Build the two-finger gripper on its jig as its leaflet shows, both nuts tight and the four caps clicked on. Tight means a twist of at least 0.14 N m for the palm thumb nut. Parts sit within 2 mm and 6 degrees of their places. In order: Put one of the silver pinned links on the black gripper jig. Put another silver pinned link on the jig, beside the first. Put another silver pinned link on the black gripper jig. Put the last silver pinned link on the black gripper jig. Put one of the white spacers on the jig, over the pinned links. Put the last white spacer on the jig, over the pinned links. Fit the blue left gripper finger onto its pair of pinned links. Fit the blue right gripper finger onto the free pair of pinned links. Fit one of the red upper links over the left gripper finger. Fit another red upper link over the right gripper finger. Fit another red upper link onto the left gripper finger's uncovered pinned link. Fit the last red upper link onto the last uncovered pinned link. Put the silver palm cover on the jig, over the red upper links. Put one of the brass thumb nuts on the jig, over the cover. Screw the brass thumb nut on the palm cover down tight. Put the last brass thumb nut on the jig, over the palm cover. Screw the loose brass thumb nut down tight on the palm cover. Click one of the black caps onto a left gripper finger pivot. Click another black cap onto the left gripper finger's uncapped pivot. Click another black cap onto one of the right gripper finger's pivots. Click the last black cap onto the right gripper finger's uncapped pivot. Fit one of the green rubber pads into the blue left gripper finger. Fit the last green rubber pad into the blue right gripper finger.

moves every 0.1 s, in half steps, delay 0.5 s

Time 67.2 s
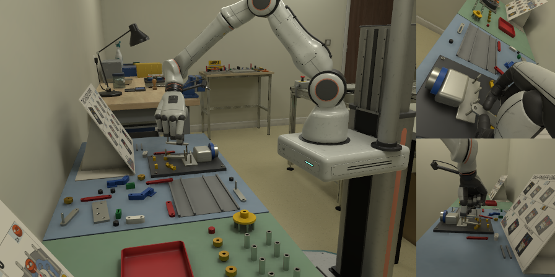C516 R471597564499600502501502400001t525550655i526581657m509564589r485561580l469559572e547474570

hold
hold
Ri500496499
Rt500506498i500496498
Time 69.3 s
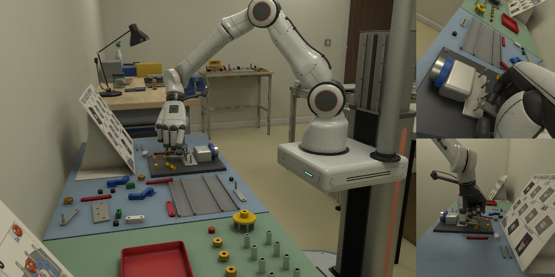C516 R471604564499600502501502400011t524543654i525590656m509562604r486557596l469556584e547481570

R501484494501496487500r500500499
R500488496503496482500
R498492497505498478500
R496492498504498476500
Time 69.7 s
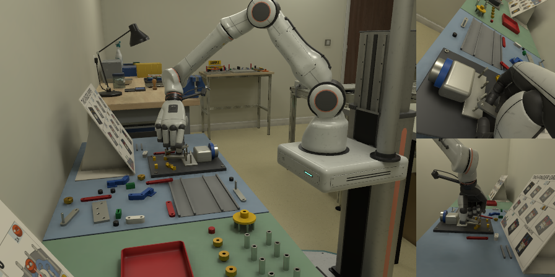C516 R471604564501600502502502400011t524543654i525590656m509561605r486557595l470555584e547482570

R496492498503498479500
R499496498503498486500
hold
hold
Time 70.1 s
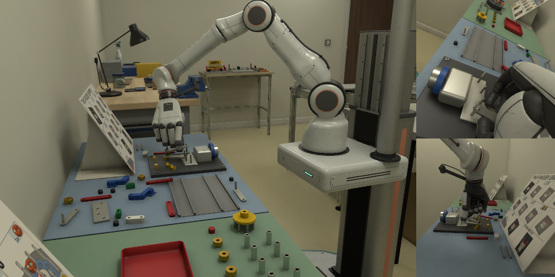C516 R472601563515599505505504400011t524543654i525590656m509561605r486557594l470555584e541486569

hold
Rt500502500i500497500
Rt500505500i500495500
Ri501495500
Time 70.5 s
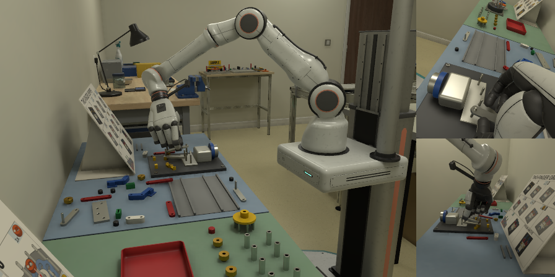C516 R472600562526596507507505400011t524543654i525590656m509561605r486557594l470555584e537491569

Ri501495500
Rt500502500i501495500
Rt500502500i500495500
Rt500502500i500495500
Rt500503500i500495500
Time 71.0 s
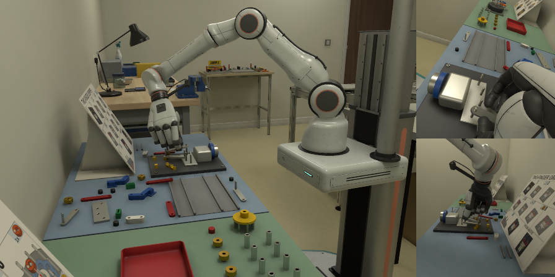C516 R472600562526596507507505400006t524547654i525587657m509561605r486557594l470555584e537491569

Rt500499500i501494500
Rt500502499i500497498r500500499
Rt501503498i501496497m500500498r500501497l500501498
Rt501507498i501495497m500500496r500500496l501501497
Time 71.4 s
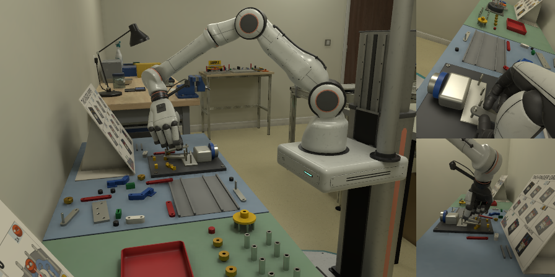C516 R472600562526596507507505400001t524549654i526582657m509561605r486557594l470555584e537491569

Rt501507498m500500495r500500496l501501496
Rt501508497i501494497m500500495r500500496l501501496
Ri501493496m500500496r500500496
R503498501499502503500t501508497i501492496m500500496r500500496l500501497
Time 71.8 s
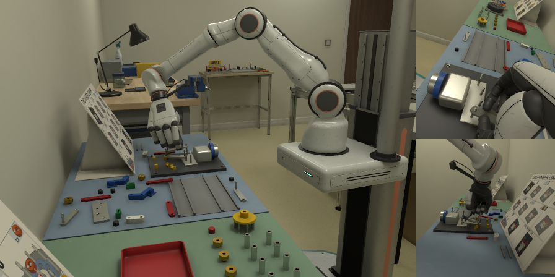C516 R472600562526596507507505400001t524548655i526580657m509561605r486557594l470555584e537491569

R502496503498508508500t501509496i501491495m500501496r500501496l500501497
R502494503495514515500
R505494504495516518500t501510496i502490495m500501497r499501497l500501498
R505494504497516518500t501511495m500501497r499501497l500501498
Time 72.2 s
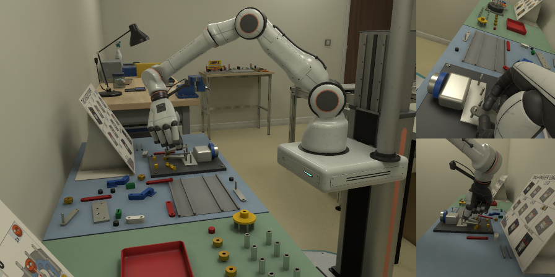C516 R472600562525596507507505400000t524549655i526580658m509562598r486557588l470557579e537491569

R505494504500516519500
R508494505501516521500t501512495i502489494m500501497r500502498l500501498
R507492503501514521500
R507494503502514518500i502488494m500500498r500502498
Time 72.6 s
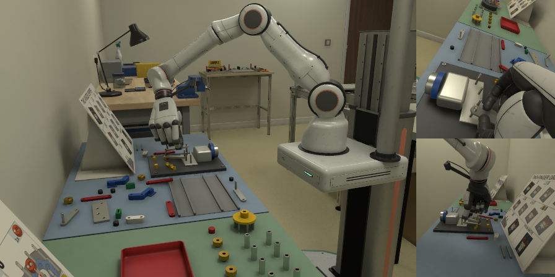C516 R471600563519598503500503400001t524549655i526580657m509563595r486558585l470558576e540487570

R504496502500508512500
hold
R503498501500500500500
hold
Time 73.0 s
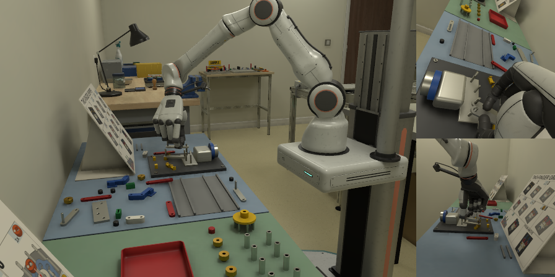C516 R471599564505600501487502401001t524549655i526580658m509564591r486559582l469559574e549480570

hold
hold
R502508499e500510500
R503522501e500524500
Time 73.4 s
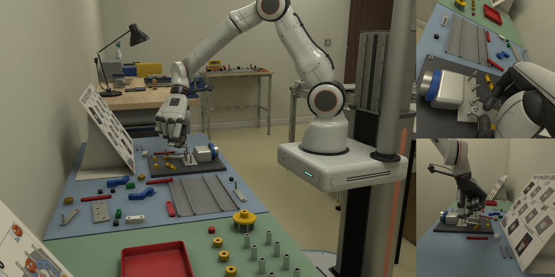C516 R471598564498600502482501402001t524549655i526580658m509564590r486561580l469559573e554477569

R503530501e502532499
R503526501e502528499
Re502514499
hold
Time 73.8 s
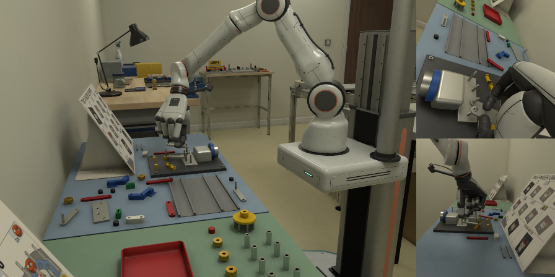C516 R471598564498600502482501402001t524549655i526580658m509564590r486561580l469559573e554477569

hold
hold
hold
R502502499500500496500t502512494m500501499r500501499l500500499
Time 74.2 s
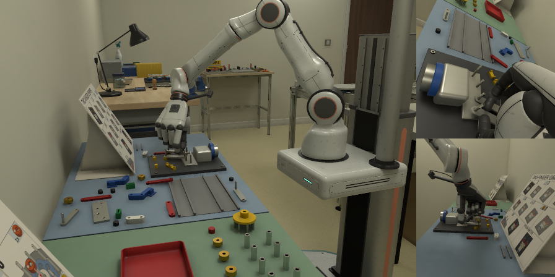C516 R471604564499600502482502402001t524550655i526580658m509564590r486561580l469559573e554483569

R500506500497498492500
R500506500497498492500
R501502502500500493500
R503500501500500496500
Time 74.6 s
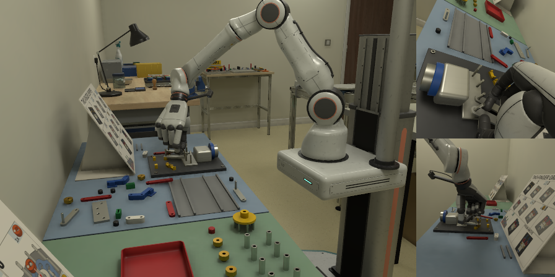C516 R471604564498600502482502402001t524550655i526580658m509564590r486561580l469559573e554483569

hold
hold
Rt502509496i502491495
Rt501503499i501497499
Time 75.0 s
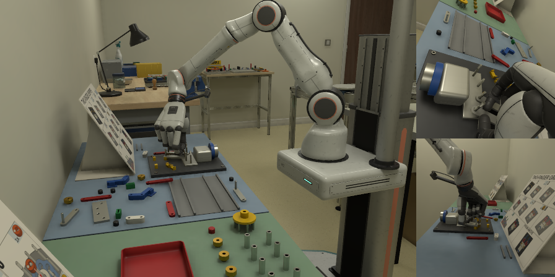C516 R471606564505600501482502402001t524550655i526580658m509565589r486561580l468559572e551485570

Rt500499500i500501500
Rt500498500
Rt500497500i499503500
Rt500497500i499503500
Rt500497500i499504500
Rt500499500i499504500
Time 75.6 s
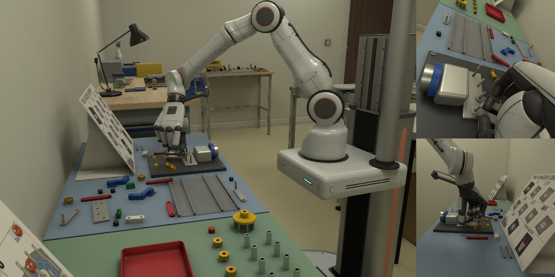C516 R471606564505600500483501402001t524550655i526580658m509565589r486561580l468559572e550486570

Rt500501500
Rt500501500i499504501
R501498497
hold
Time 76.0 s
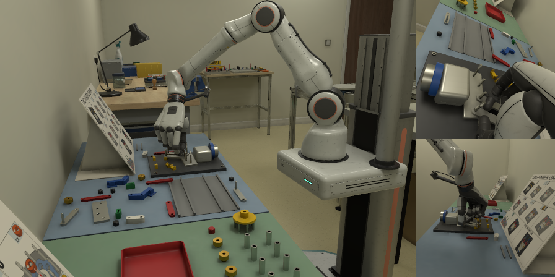C516 R471606564505600500483501402005t524547655i525582658m509565589r486561580l468559572e551485570

Ri499504502
hold
Ri499505502
R501496497
R501488497i499505502e500490500
R501472497e499474498
R501456497m500500501r500500501l500500501e502460499
R502448499t500501500i500499499m500499507r500500504l500499502e503456498
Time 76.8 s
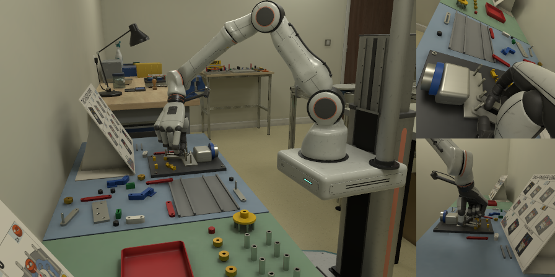C516 R471606565505600500483501402006t524547655i525584657m509565589r486561580l468559572e551486570

R502448499i500497498m500499508r500497508l501497507e503456498
R502456499i501497498m500500508r500498505l502495507e500460500
R502470499m500499505r500497508l501498507e494464502
R503486501m500501505r500498506l500501504e494478502
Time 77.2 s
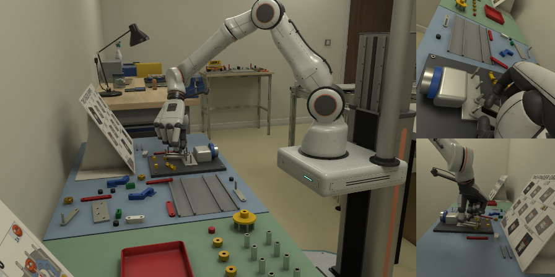C516 R471600564505600500483501402008t524547655i524589659m509565589r486561580l468559572e551480570

Rm500500503r500498505l500501504
Rm500500503r500500503
Rm500500503
Rl501499501
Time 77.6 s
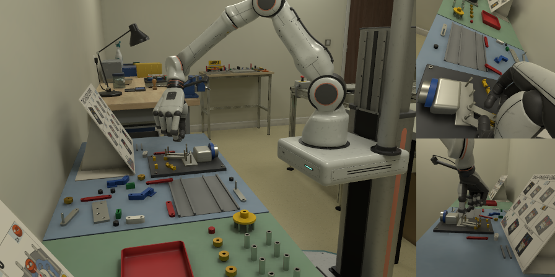C516 R471591564505600500483501402006t524548655i525586657m509564597r486559587l469555579e551473570

Rm500500502
Rm500499502 B502494500
B507482500
B512470500
B516460500
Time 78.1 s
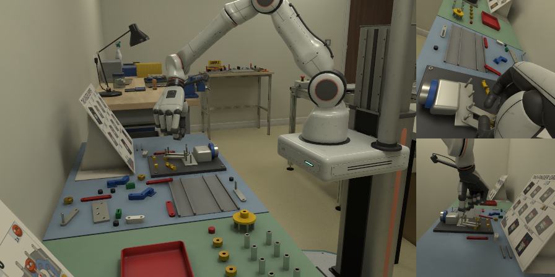C516 R471591564505600500483501402005t524548655i525586657m509563603r486557593l469556584e551471570

B519452500
B521446500
B522443500
B522443500
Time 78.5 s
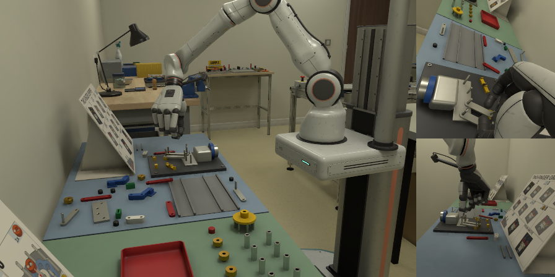C516 R468590568505600501483502402005t524548655i525586657m509562605r486557593l470555584e548470573

B521447500
B519452501
B516458501
B512468500
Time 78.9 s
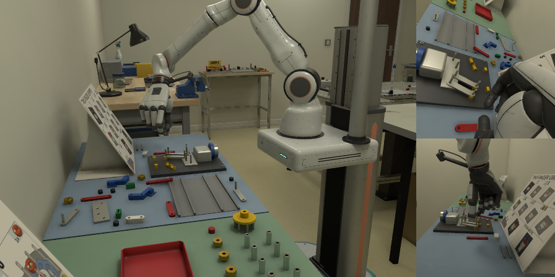C516 R452591586505600501483501402005t524548655i525586657m509562605r486557593l470555584e534470589

B508480500
hold
hold
hold
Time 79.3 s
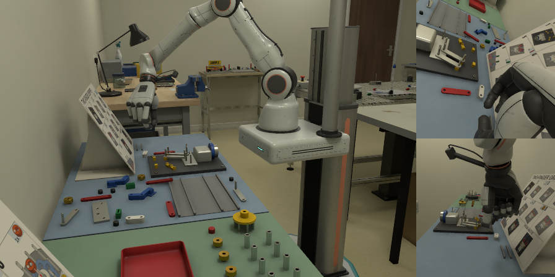C516 R434591606505600500483501402005t524548655i525586657m509562605r486557593l470555584e514471612

hold
hold
R503498482499498503500t500497500i499503500
R506496461502494506500
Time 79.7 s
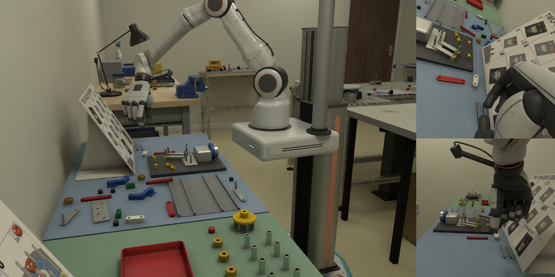C516 R431591610505600500483501401005t524548655i525586657m509562605r486557593l470555584e510470616

R506496432502488511500
R507498410501484513500
R511498398501484516500
R516496395499484517500
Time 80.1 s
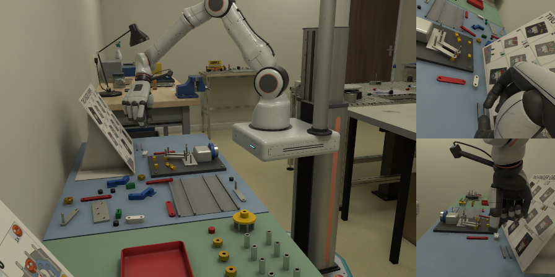C516 R431591610505600500483501401005t524548655i525586657m509562605r486557593l470555584e510470616

R522496393499482517500
R526500391499482517500
R530500395496482517500
R535500399495482518500
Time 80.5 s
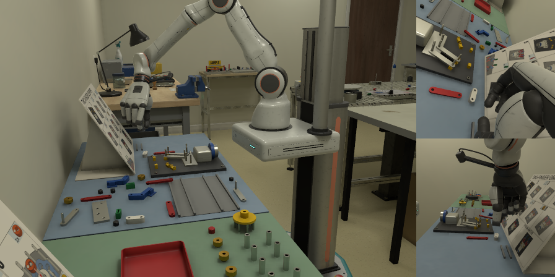C516 R431591593497600502492502400009t524545655i525589657m509562605r486557593l470555584e513467610

R535500402495480518500
R532500406494482516500
R526498400494482516500
R514498396494482516500
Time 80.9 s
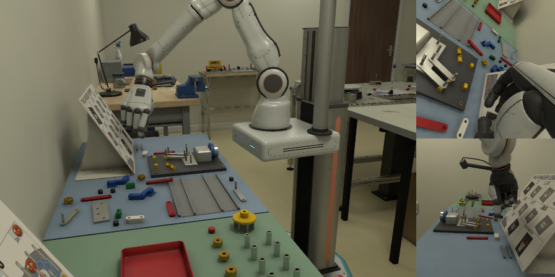C516 R436591567483599501507502400009t524545655i525589657m509562605r486557593l470555584e521462599

R498498392494484513500
R480500394493488512500
R464498395492488510500
R453500397494490509500
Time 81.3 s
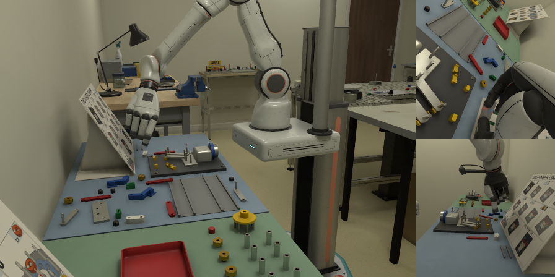C516 R442591547472596496519502402009t524545655i525589657m509562605r486557593l470555584e526461595

R448500396494492509500
R445500395494492509500
R445498395494492506500
R447498394494492506500
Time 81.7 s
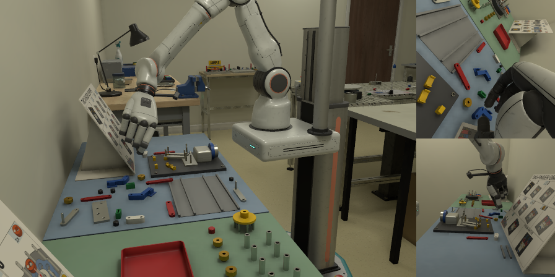C516 R438591520463593490531502405009t524545655i525589657m509562605r486557593l470555584e522463586

R451498394494494509500
R455498391494494509500
R460496388494494509500
R464496388494494509500
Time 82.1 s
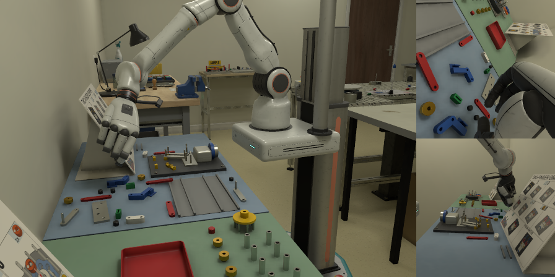C516 R428591499460591487536502407009t524545655i525589657m509562605r486557593l470555584e514469578

R468498387494492509500
R473502394493494507500
R477506412493496507500
R484510441494496506500
